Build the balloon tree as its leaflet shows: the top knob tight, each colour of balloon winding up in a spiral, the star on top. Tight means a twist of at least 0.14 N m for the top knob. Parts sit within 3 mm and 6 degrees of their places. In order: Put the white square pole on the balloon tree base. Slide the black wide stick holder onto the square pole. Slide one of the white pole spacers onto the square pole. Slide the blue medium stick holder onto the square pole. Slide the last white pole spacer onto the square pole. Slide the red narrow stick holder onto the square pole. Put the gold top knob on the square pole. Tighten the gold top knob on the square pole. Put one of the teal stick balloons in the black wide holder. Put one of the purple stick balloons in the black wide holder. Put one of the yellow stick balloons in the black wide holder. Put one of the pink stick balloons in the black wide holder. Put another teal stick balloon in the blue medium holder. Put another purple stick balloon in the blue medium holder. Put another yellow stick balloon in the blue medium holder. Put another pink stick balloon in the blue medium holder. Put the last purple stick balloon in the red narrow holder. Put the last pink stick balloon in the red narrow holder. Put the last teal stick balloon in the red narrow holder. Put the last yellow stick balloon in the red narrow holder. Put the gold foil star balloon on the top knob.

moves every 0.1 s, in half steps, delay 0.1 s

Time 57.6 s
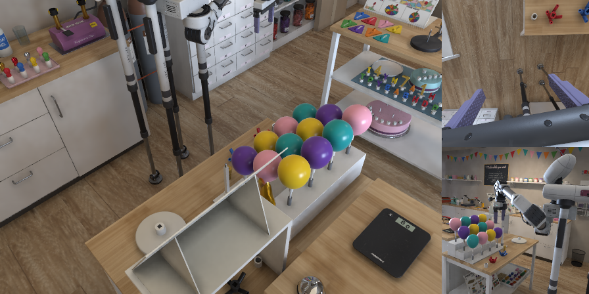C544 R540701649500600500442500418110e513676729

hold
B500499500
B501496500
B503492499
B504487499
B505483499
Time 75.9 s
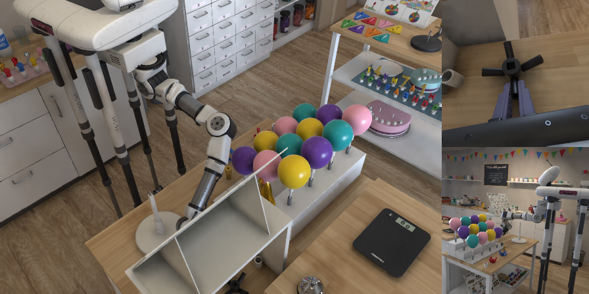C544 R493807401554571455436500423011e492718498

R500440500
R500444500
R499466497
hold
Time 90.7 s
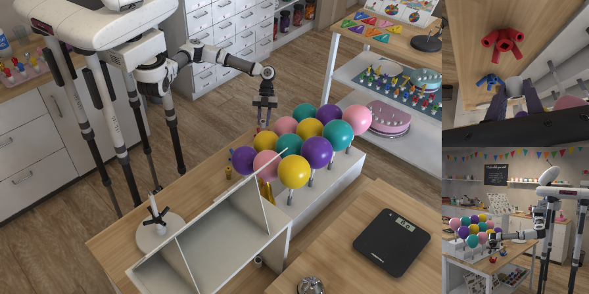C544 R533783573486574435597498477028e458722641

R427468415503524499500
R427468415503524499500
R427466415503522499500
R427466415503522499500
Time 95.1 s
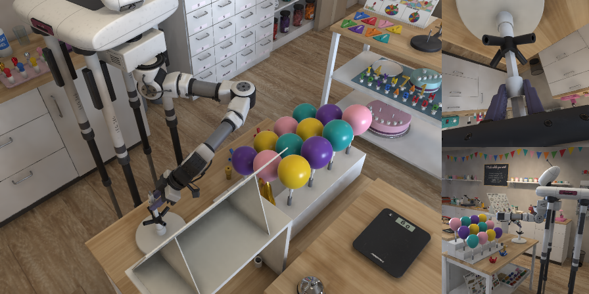C544 R429764450430571488518500402028e512713536

R500552500
R500536500
R502518501
hold
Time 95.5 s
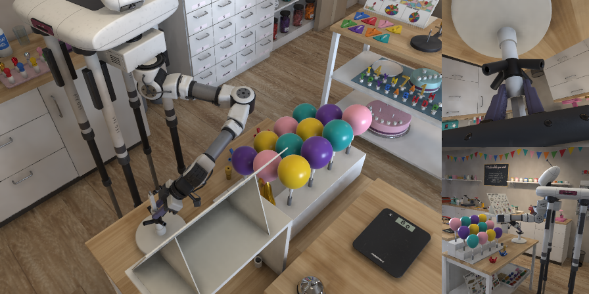C544 R429775450430571487518500402028e512718535

hold
R499504502501500498522
hold
hold
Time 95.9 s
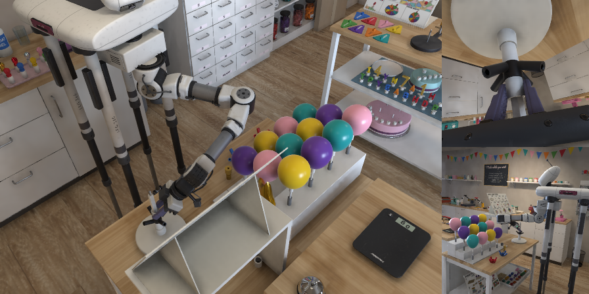C544 R429776450430571487518500402028e512719536

hold
R500500500
hold
R504496501
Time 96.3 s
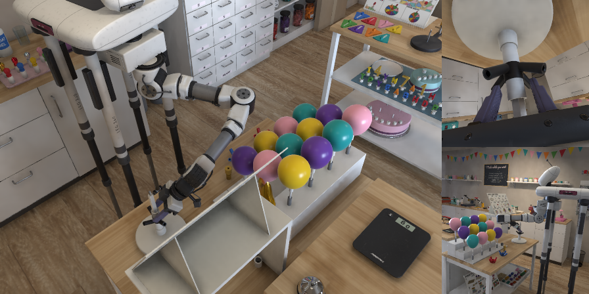C544 R429776450431571487518500402050e512719535

R521478505
R540458508500500500486
R548446515
R544446527501498498500
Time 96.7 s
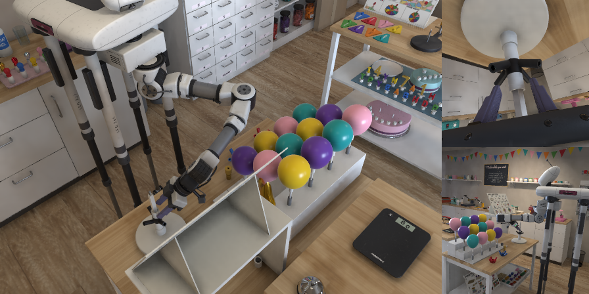C544 R434770451431571487518500402050e513717539

R544464556504494498500
R547486585505492496500
R547500599506492494500
R548502600506492494500e497470611
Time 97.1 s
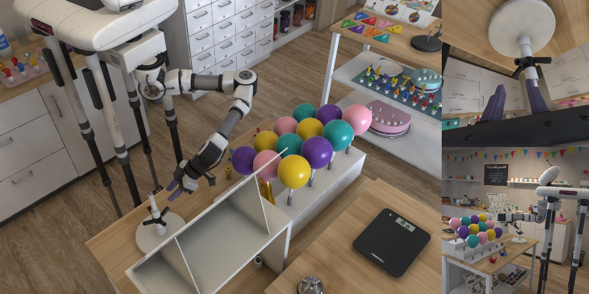C544 R444764465433573486523502403036e515711554

R548500600506492494500e491472614
R548500600506492494500
R548504600506490494500
R552506598506490494500
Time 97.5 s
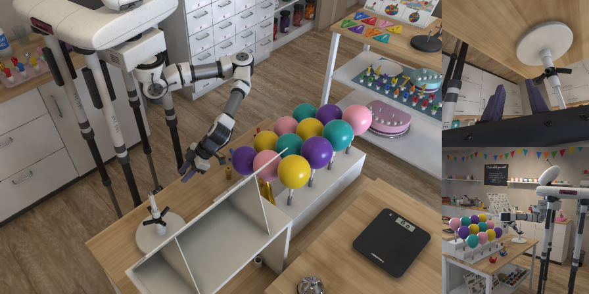C544 R453764486437576484529505404036e513706578

R554508595506490494500
R557510594506490494500
R560512594504490493500
R564516591504490493500
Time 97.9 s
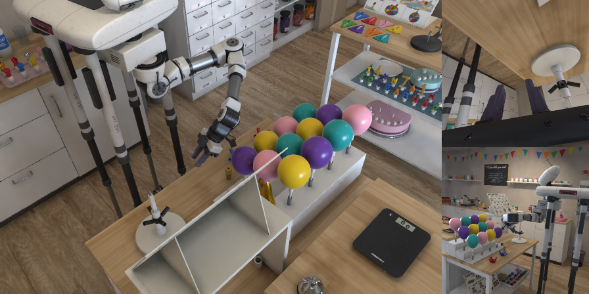C544 R465766506442579482537507407036e503703602

R567518586504490493500
R569522583503490495500e441488569
R571524581502488494500
R573526578502488494500
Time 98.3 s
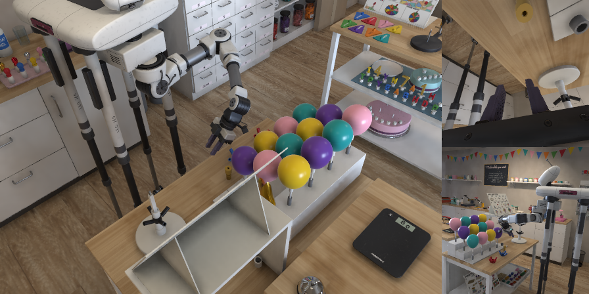C544 R479770524447582479545506411036e490701620

R573528574502488494500
R575532572502486494500
R577536569500486493500
R580536568500486493500
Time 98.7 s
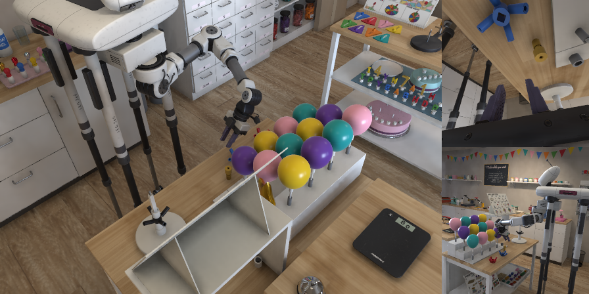C544 R494776540452584475554505416036e480702629

R582536565499486494500
R582536565499486494500
R577540561499488494500
R565544551499488494500
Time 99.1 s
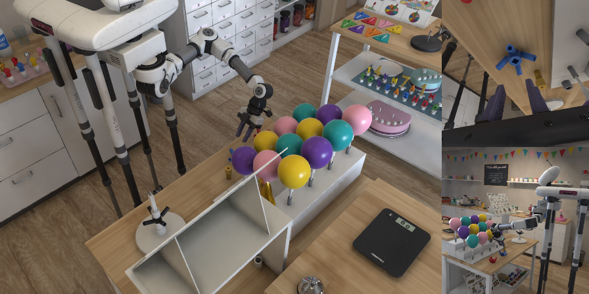C544 R511784553459586469562502421036e475707633

R534550525501492496500
R504554501
R494536491
R496514495
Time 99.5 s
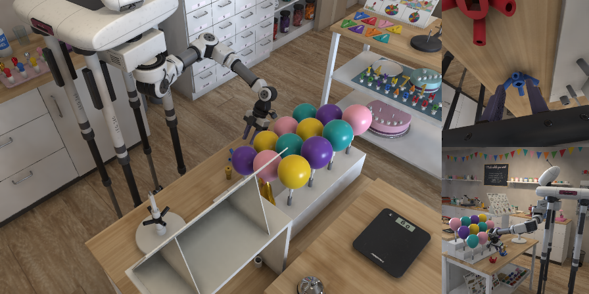C544 R517794558462586467565500424036e475713633

hold
hold
R491520492500498500500
R482540483
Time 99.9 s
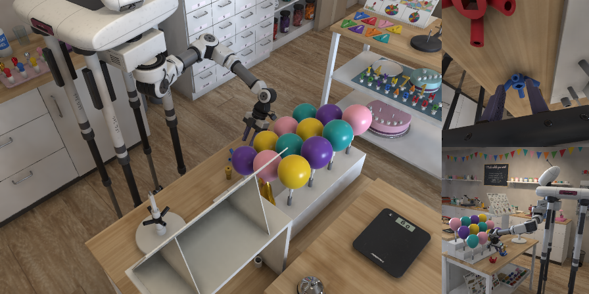C544 R517795557462587467565500424036e475713633

R477548480
R481542482
R485532487
R490522491
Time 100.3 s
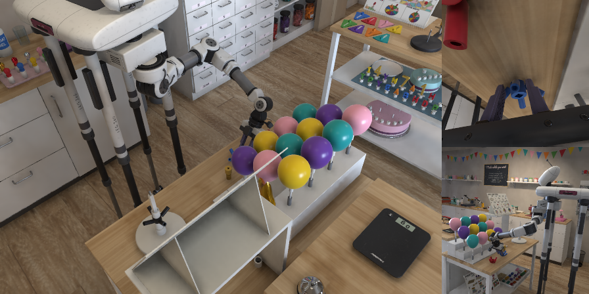C544 R512804554462586467566500425036e476718632

R494512494
hold
hold
R502500501501500498464
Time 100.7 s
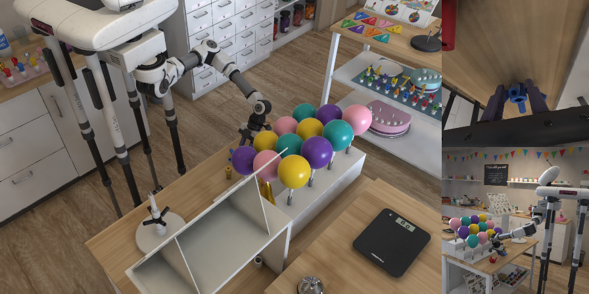C544 R511806552462586467566500425036e476720632

hold
hold
hold
hold
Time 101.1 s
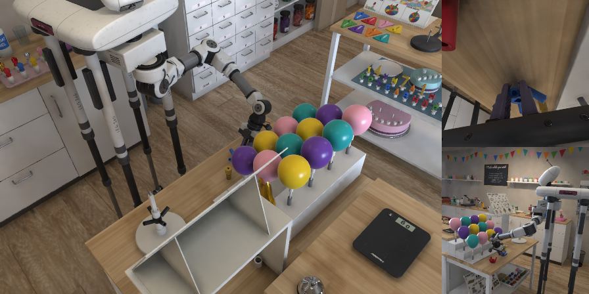C544 R511806553463587467566500425012e476720632

hold
R500496500
R500476500
R499454502
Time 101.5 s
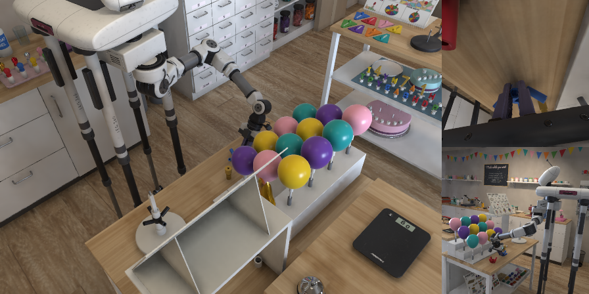C544 R511806553463587467566500425011e476719632

R499442502
R499444502
R500464500499500502500
R500486500
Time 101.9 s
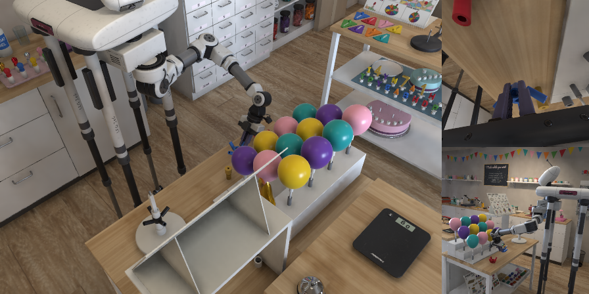C544 R511794553463587467566500425011e475713633

hold
hold
R487470487500504500500
R473442472502508501500
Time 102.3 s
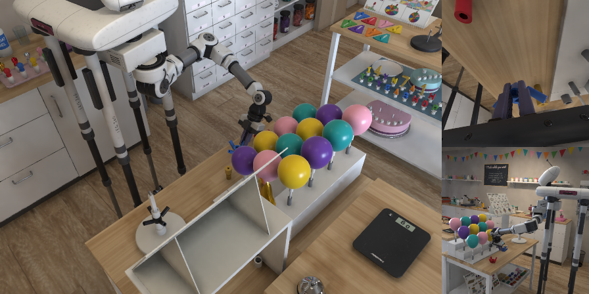C544 R511793553462587467566500425011e474713633

R451432455504512501500
R432440440506516502500
R423446431505520503500e536456471
R423448431505520503500e542462463
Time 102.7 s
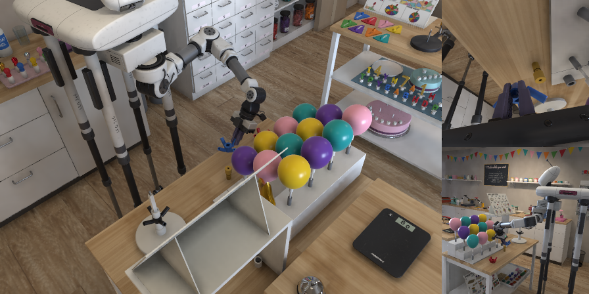C544 R500780542459588474558503419011e477705632

R425448428505520503500e547466455
R429448426505520503500
R433448424502518504500
R438450420502518504500
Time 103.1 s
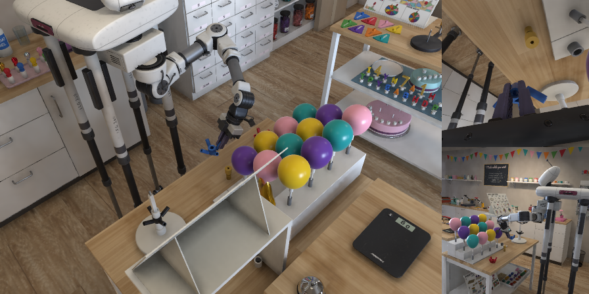C544 R485769527454588484545507411011e487697622

R442452418501520503500
R447452414501520503500
R451454412499518502500
R454454407499516502500
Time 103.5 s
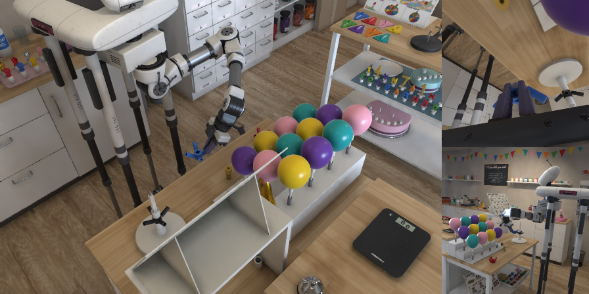C544 R473759509451587492532509406011e500693606

R453454405499518502500e544478388
R452456407499518502500
R449456408496518502500
R446458408496518502500
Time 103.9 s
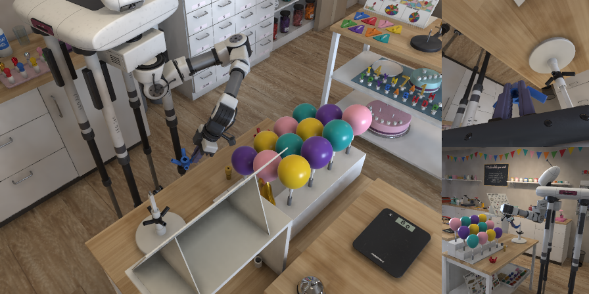C544 R463750490450587498520509402011e509689582

R444458407494518501500
R444460407493516500500
R443462409493516500500e492484386
R442462410493516500500e484480388
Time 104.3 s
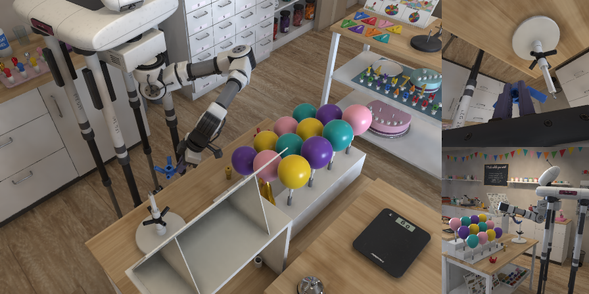C544 R452741470450586501507506400011e512687557

R442462410493516500500
R446468415493516500500
R462494438496512499500
R480518465496506499500
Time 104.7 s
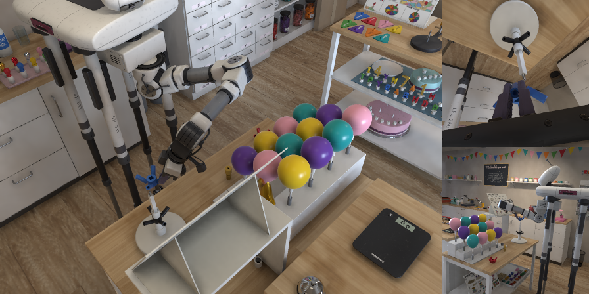C544 R440734452450587504495501400011e508684534

R493520486
hold
hold
hold
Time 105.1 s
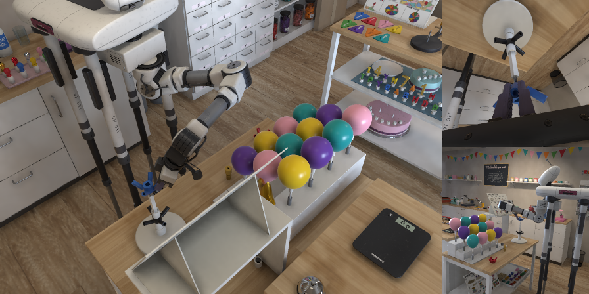C544 R439737449450587503493500400011e507685529

R499510502
R498520503503502499500
R499528502
R500532500
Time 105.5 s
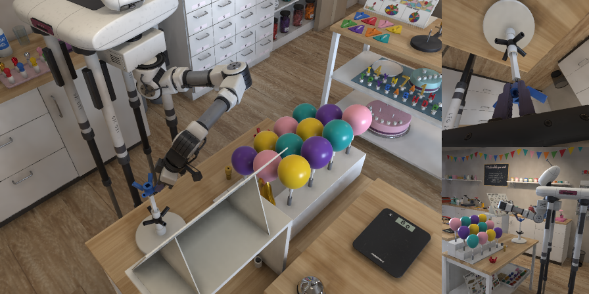C544 R438740450451587504493501400011e507686528

R500536500
R500542500
R500556500
R501572503e504524498
